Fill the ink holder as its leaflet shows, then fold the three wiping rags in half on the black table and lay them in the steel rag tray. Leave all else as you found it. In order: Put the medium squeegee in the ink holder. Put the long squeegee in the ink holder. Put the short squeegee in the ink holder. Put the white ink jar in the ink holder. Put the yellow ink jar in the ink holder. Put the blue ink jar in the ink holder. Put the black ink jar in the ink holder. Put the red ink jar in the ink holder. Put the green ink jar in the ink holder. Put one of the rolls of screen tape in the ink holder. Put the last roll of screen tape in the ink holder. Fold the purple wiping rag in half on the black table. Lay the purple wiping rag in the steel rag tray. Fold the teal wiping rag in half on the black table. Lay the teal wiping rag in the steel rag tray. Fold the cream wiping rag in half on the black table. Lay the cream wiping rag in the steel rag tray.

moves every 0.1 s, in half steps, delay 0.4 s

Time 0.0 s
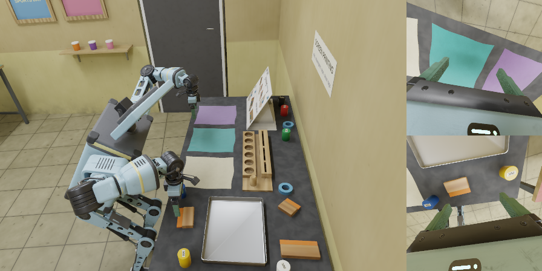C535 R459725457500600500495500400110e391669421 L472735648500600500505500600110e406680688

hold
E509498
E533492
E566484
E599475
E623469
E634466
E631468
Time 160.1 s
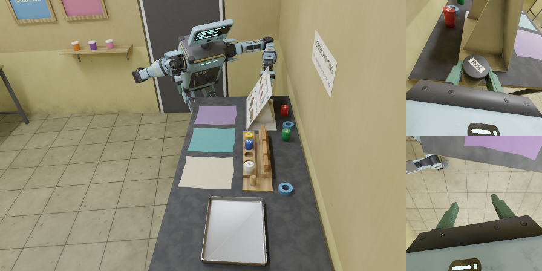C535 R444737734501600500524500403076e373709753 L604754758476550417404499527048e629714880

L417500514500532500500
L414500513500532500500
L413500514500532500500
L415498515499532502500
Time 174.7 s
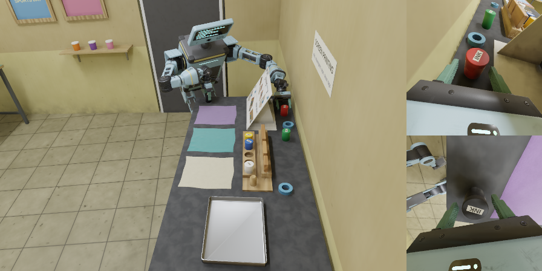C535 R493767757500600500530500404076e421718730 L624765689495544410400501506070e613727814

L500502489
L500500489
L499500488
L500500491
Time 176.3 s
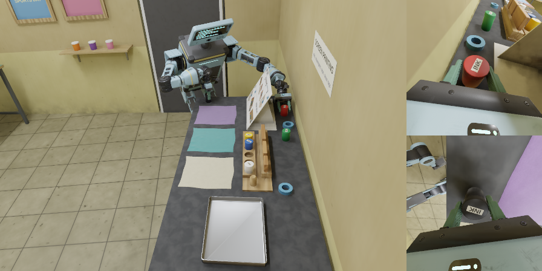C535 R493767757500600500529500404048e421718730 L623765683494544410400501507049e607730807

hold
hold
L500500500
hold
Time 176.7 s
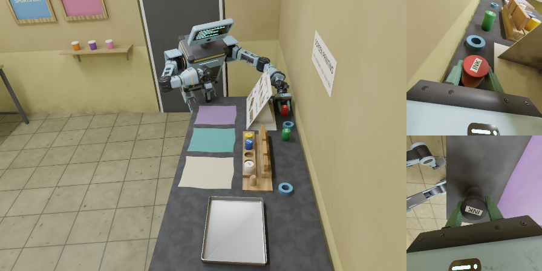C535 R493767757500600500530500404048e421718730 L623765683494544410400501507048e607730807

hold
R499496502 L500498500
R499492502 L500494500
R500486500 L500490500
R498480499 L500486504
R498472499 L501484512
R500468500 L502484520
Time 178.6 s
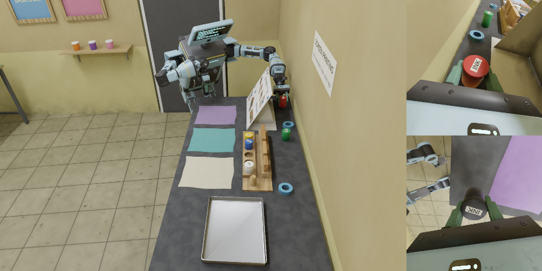C535 R490749754500600500531500405048e418709731 L625759704495544410400501506048e623718829

R457490459499496502500 L501490577e516500579
R457492457499496502500 L502490580e511498579
R456490457 L504486580
R451492457498498499500 L505486579
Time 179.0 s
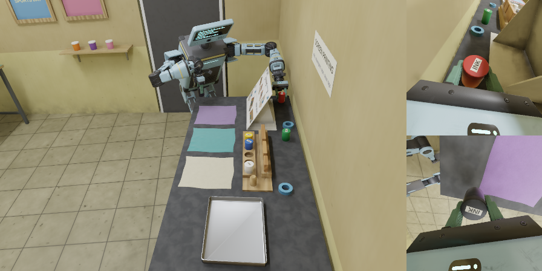C535 R480747745501600500533500406048e406709733 L626757720495544410400501506048e628714842

R451492457498496499500 L499488576502500501500
R454490456500496500500 L492484573500498500500
R456490455 L485480570500494500500
R457492457499498502500 L479476569500492500500
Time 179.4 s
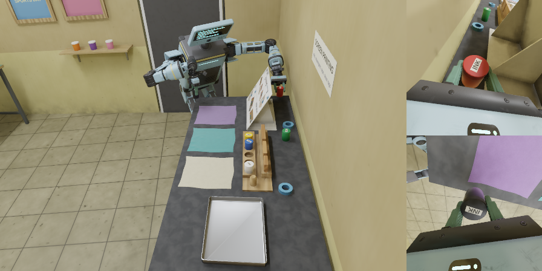C535 R470745735500600500535500406048e397710737 L627755737495544410400501506048e631713860

R457492459499496502500 L470474563500490500500
R458490462500496500500e475492517 L465474555499490502500
R462492468e478496515 L467478545501490503500
R470494474498498499500e484498512 L473482536502492501500
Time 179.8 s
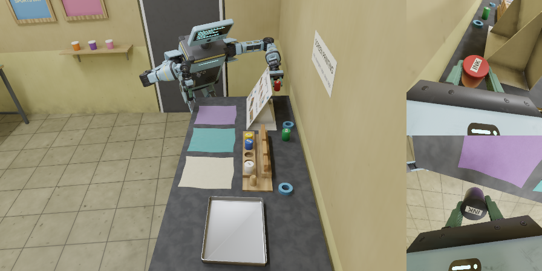C535 R460743725500600500537500407048e388711741 L624751754498544410400500503048e629715877

R481496483 L480488526500494500500
R490496489 L488490517
R493500495
L499500502
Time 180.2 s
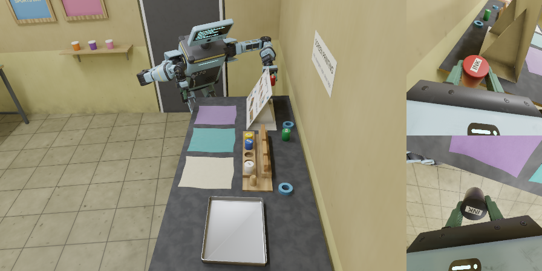C535 R451742718500600500539500408048e383710745 L617746765504544410400499495048e626716890

hold
hold
hold
B499497503
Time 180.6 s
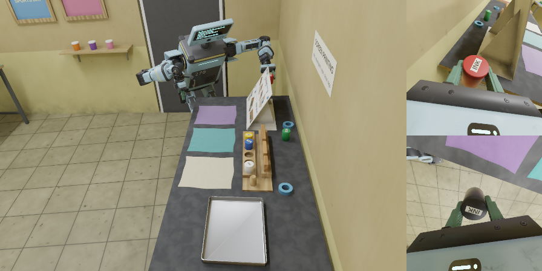C535 R448741715501600500540500408048e382710746 L615745768506544410400499493048e625716894

B497492509
R498500499 B494487516
L496496500 B492481523
B490476528
B489472533
B488469536
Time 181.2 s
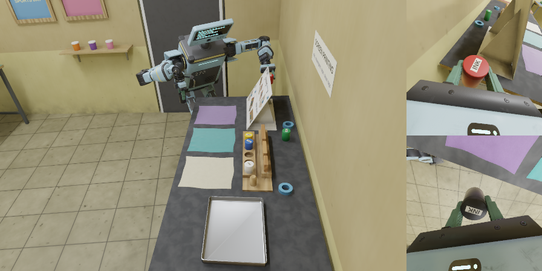C535 R449741715500600500541500409048e381710745 L615745770507544410400499492048e623716896

B487467539
B486465542
B486464543
B486464543
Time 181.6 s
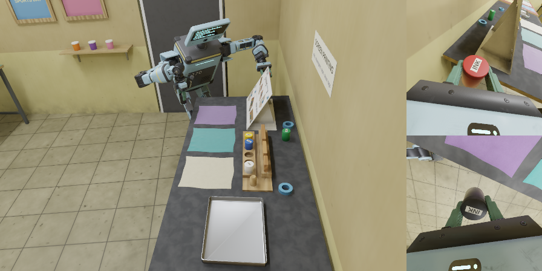C535 R450741712500600500549500413048e380710736 L611745781514544411401499484048e608716907

R500500500 B487465541
B488467539
B488470536
B489474532
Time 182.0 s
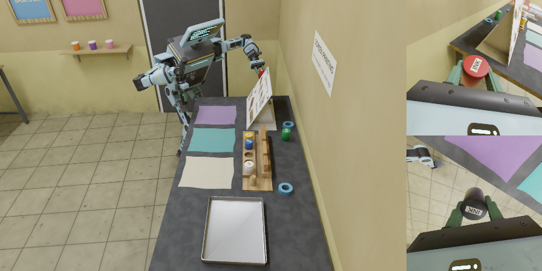C535 R452741709501600500559499419048e380710724 L603745797525544414404499471048e584716922

B491478527
B493482521
B495487515
B497493508
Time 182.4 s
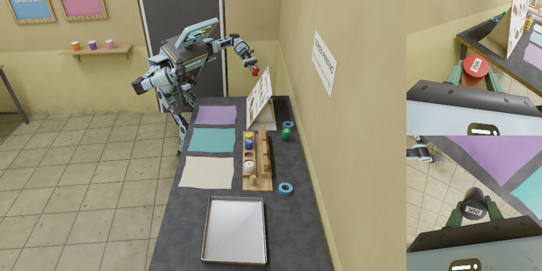C535 R454741705501600500569500427048e381710711 L593745811536544418408500460048e560716932

B499498503
B500498502
B500495504
B501491507
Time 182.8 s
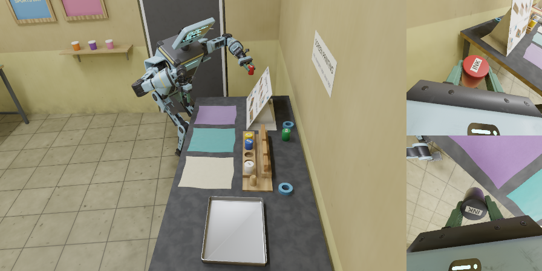C535 R456741703501600500573499432048e382710704 L587744818541544420411500454048e545716937

B501488509
B501485512
B501482514
B502479516
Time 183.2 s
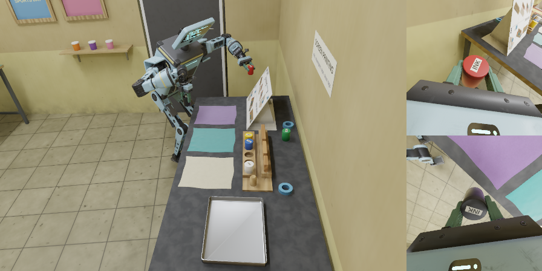C535 R456741703500600500574499433048e382710703 L587745820542544421412499453048e543716938

B502476518
B503474520
B503472522
B503470524
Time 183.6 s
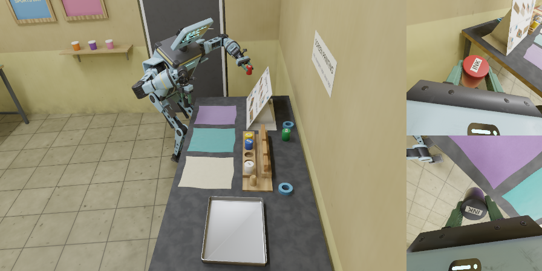C535 R457741699501600500576499435048e384710696 L584745820544544422413499450048e536716936

B503468525
B503466526
B504465528
B504464529
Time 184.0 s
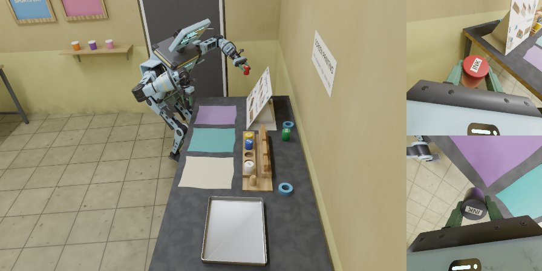C535 R459741692501600500580499440048e386710684 L578745820549544425416500445048e524716934

B504463529
B504462529
B504461530
L500500500 B504461530
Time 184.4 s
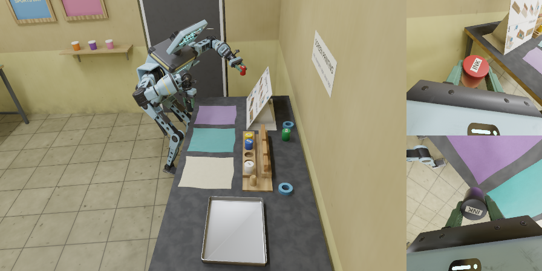C535 R462741683501600500584499446048e390710669 L571745820555544429421499439048e507716929

B504462530
B504463530
B504463529
B504464528
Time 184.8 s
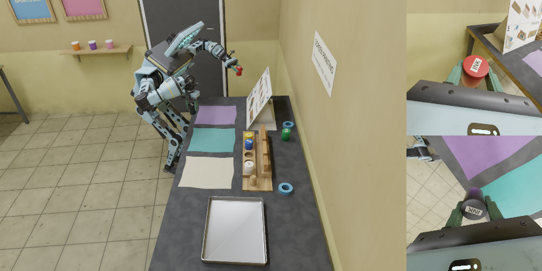C535 R468741672501600500589499455048e397710653 L562745819562544435428500431048e489716922

B504465527
B503466526
B503468525
B503470524
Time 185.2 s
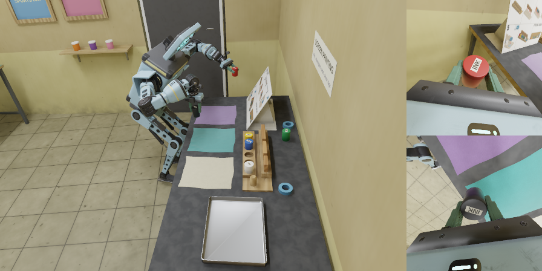C535 R474741663501600500593499463048e405710637 L554745818567544441434499425048e472716914

B503472522
B502474520
B502477518
B502480516
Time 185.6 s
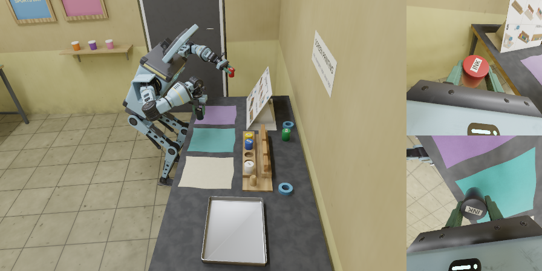C535 R480741655501600500596499471048e413710623 L547745816572544446441500420048e458716905

B502483514
B501485512
B501488509
B501491506
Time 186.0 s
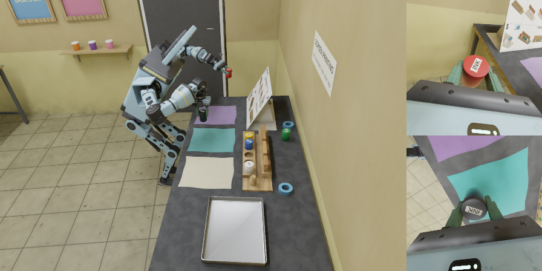C535 R485741649501600500597499477048e420710613 L542745814575544451446500416048e447716897

B501495504
hold
B500498501
B501495501
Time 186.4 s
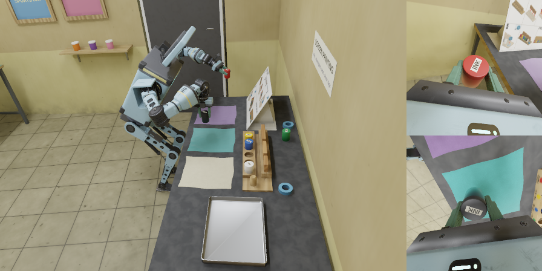C535 R488741646501600500598499481048e425710608 L539745813577544454449500414048e441716892

B503491501
B506487501
B507483501
B508480502
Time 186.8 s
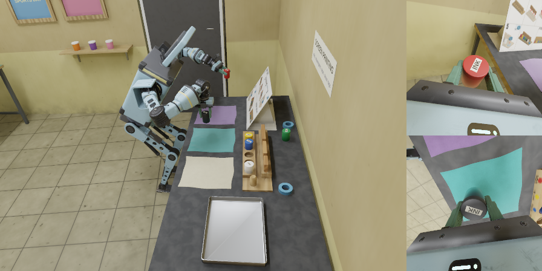C535 R489741645501600500598499482048e426710607 L538745813577544455450499414048e440716891

B509477502
B510474502
B511471503
B512469503
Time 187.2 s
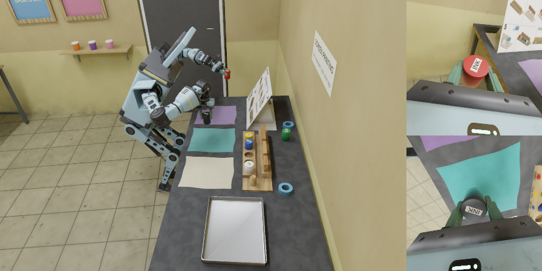C535 R490741640501600500598499482048e427710601 L539745808578544455450499413048e440716885

B513467503
B514466503
B515464504
B515463504
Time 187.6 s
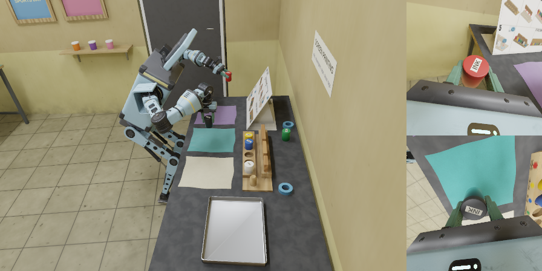C535 R493741629501600500598499483048e431710589 L541745797578544455451499413048e442716874

B515463503
B515463503
B515463504
B515463504
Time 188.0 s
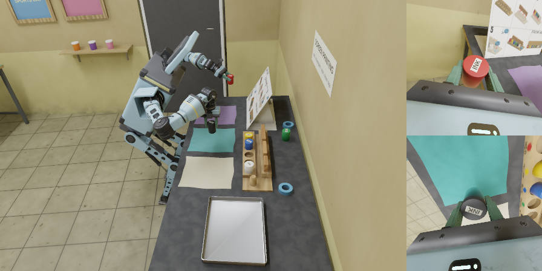C535 R498741614501600500599499484048e436710574 L544745782578544456451499413048e444716858

B514464503
B513465503
B513467503
B513469503
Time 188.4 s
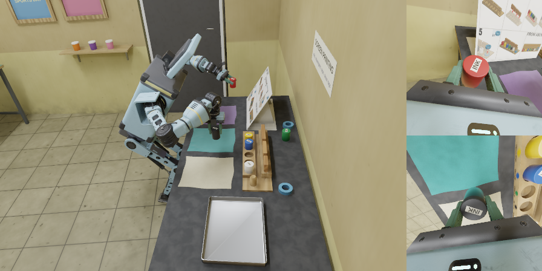C535 R503741597501600500599499485048e441710557 L547745766579544457452500412048e446716841

B511472503
B510475502
B509478502
B508480502
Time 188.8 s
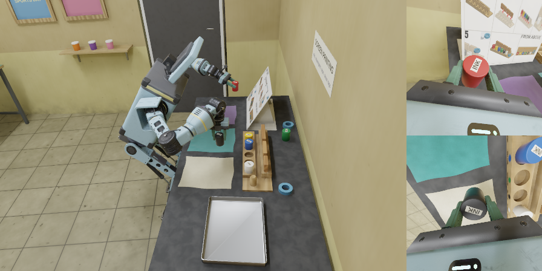C535 R507741582501600500599499486048e446710541 L550745751579544458453500412048e448716825

B506484502
B505488501
B504491501
B502495500
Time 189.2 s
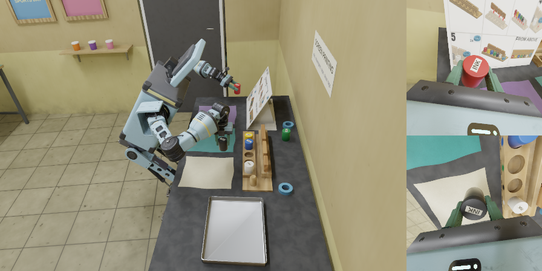C535 R511741570501600500599499487048e450710529 L552745740580544458454500411048e450716814

hold
hold
hold
hold
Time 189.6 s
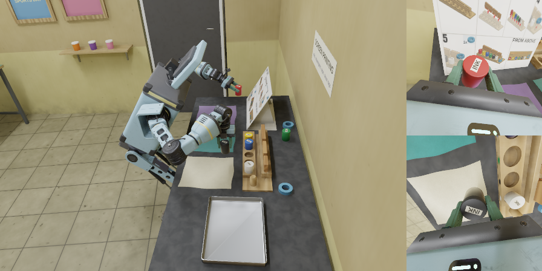C535 R513741565501600500599499487048e452710523 L554745735580544459454500411048e451716808

hold
R502500500 L499500492
R506500499 L496500484500502500500
R514500498 L496500468500504500500
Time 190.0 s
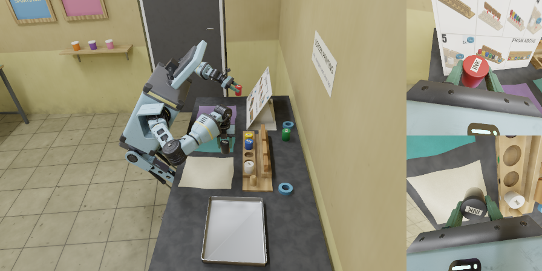C535 R513741565501600500599499487048e452710523 L554745735580544459454499411048e451716807

R518502498 L496498454500506500500
R524504495 L494498436500508500500
R529504494 L492498422500508500500
R532504496 L493498416500510500500
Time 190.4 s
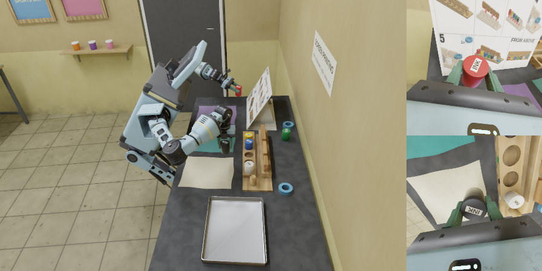C535 R514741564501600500599499487048e453710523 L553745733579544458454500411048e452716807

R532504496 L495500414500510500500
R532504496 L493500416500510500500e571490471
R532504496 L489500417500510500500e570490465
R534504496 L489498417500510498500e568494463
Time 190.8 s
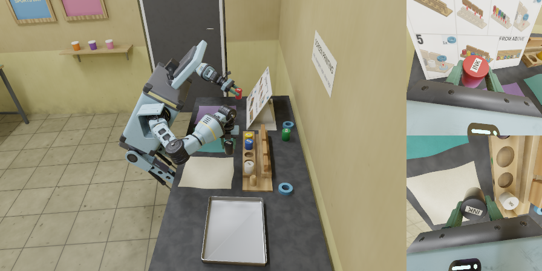C535 R519742563500600500599500487048e456710525 L552744719577544454449500414048e462715805

R534504496 L489500417500510500500e569500457
R534504498 L491498414500510500500e569496455
R532504496 L493498414500510500500e568494449
R532502496 L491496416500510500500e563498443
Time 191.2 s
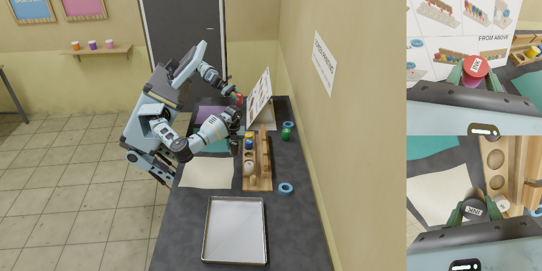C535 R526743563500600500599500487048e461711527 L551745701573544448443500418048e477713798

R532502496 L491498416498510500500e559500442
R530504496 L491500416498510500500e556500438
R527506494 L491502416500510500500e554502432
R524506497500500500500 L489500415500512498500e548500433
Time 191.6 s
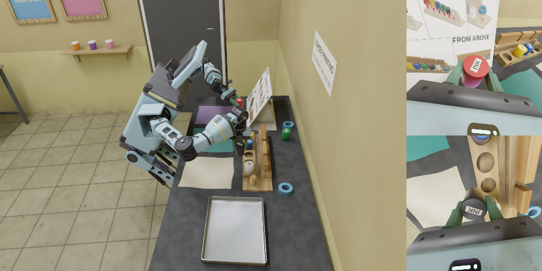C535 R534744562500600500599500487048e466711530 L549744682569544443436500423048e493712788

R520510497 L487500415500510498500e545500428
R516512498 L489498419500510500500e539500428
R512512498 L494498422500510500500e532500435
R508510501 L501500431500508500500e526500438
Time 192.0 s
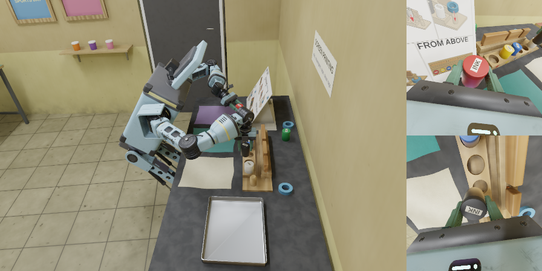C535 R540745561500600500599500487048e471711533 L547745663565544438431500428048e506712774

R506512501 L508504440e521504447
R502512500 L514508452500504500500e516506454
R502508500 L519506461e511504464
R500512500 L522508467e509506464
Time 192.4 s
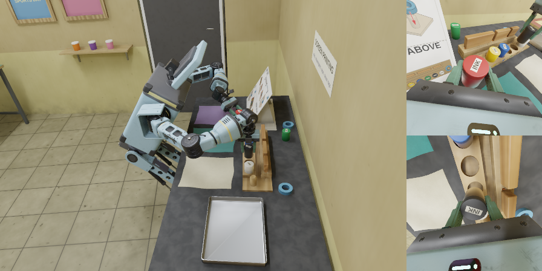C535 R544748560500600500599500487048e473711535 L545744644560544433425500434048e514712758

R500508500 L524506467e508504469
R498512500 L524512471e507508473
R500510500 L523514475e506510471
R500510500 L517516480e505512475
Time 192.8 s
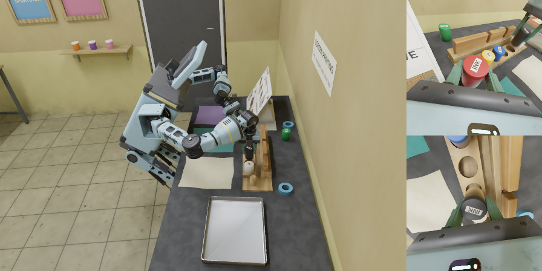C535 R545751560500600500599500487048e474713535 L548746633558544431423500436048e518713748

R500508500 L512516484e502514486
R500506500 L509514491e501510490
R498506502 L505514493
L503510496
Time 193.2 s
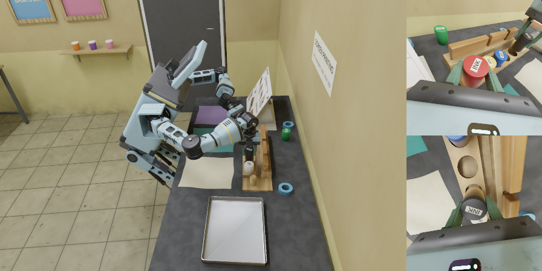C535 R545753560500600500599500487048e473714535 L553749626558544431423500436048e520715741

R500500500 L502504498
hold
hold
hold
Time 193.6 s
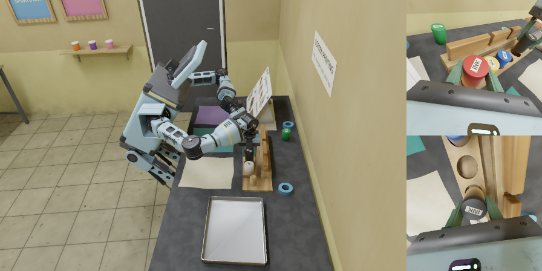C535 R545755560500600500599500487048e473714535 L555752624558544431423500436048e520717738

R500500500
R500504500
R500508500
R498510500
R498510498
R498510498
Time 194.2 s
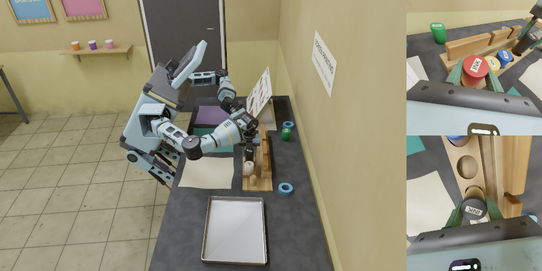C535 R545755560500600500599500487048e473714535 L556753623558544431423500436048e520718737

R500508500
R500506500
R500506500
R500506500 L500500500
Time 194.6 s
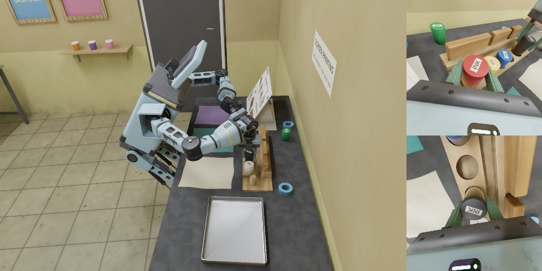C535 R545757560500600500599500487048e473715535 L556753623558544431423500436048e520718737

R498506500
R498506500
R500508500
R500508500
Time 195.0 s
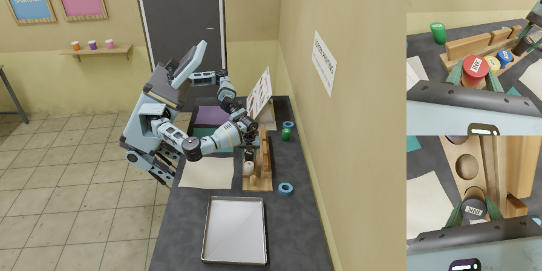C535 R545759560500600500599500487048e473716534 L556753623558544431423500436048e520718737

R500508500
R500510500
R500510500
R500506500
